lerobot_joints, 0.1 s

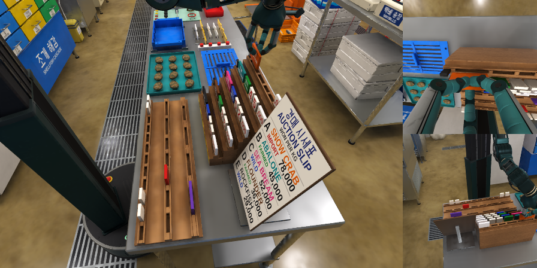R joints 28 47 52 41 -84 119, 610 -181 1055, -1 12 -99, -80 -60 -6, 3, tips 0 -7 150, 6 3 151, -13 8 152. Torso joints 843. Base. Camera 115 -682 1411, 31 58 -75, 87 -49 -3
{"j1.pos": 27.7, "j2.pos": 47.3, "j3.pos": 52.2, "j4.pos": 41.1, "j5.pos": -84.3, "j6.pos": 118.5, "grip.pos": 2, "thumb_x.pos": 0.0, "thumb_y.pos": -7.0, "thumb_z.pos": 149.6, "index_x.pos": 5.6, "index_y.pos": 3.3, "index_z.pos": 150.5, "middle_x.pos": -13.4, "middle_y.pos": 7.8, "middle_z.pos": 152.2, "t1.pos": 842.9, "forward.pos": 0.0, "left.pos": 0.0, "turn_left.pos": 0.0}

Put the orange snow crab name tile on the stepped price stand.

{"j1.pos": 27.8, "j2.pos": 47.3, "j3.pos": 51.7, "j4.pos": 41.6, "j5.pos": -83.7, "j6.pos": 117.9, "grip.pos": 4, "thumb_x.pos": 0.0, "thumb_y.pos": 5.0, "thumb_z.pos": 142.3, "index_x.pos": -14.2, "index_y.pos": -7.7, "index_z.pos": 135.6, "middle_x.pos": 11.1, "middle_y.pos": -7.0, "middle_z.pos": 135.7, "t1.pos": 842.9, "forward.pos": 0.1, "left.pos": 0.1, "turn_left.pos": 0.0}
